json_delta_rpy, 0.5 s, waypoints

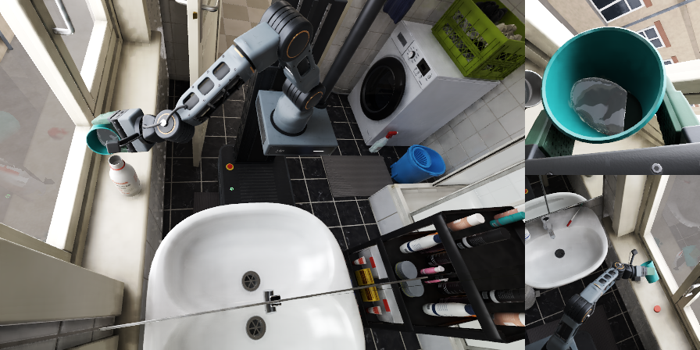R 263 -582 236, -21 -88 -43, -41 -32 85, 69. Camera 694 -370 811, -45 26 -86, 14 97 22

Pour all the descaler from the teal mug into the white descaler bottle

{"arm": {"position": {"x": -3.7, "y": 2.5, "z": -2.0}, "rotation": {"roll": 0.1, "pitch": 0.1, "yaw": -0.2}, "grip": 0.64}}
